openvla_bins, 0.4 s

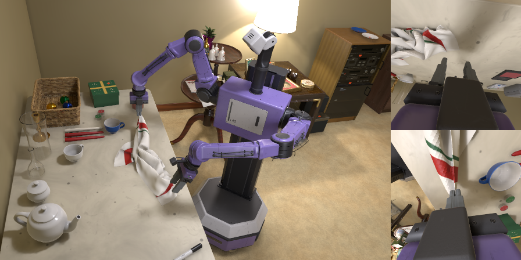R -306 -93 1741, -11 80 60, -97 4 -23, 2. L -87 237 1367, -52 74 43, 21 60 -77, 42. Camera 1119, 10 -80 -60

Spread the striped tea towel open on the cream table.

128 128 128 128 128 128 0 109 152 143 132 119 118 107
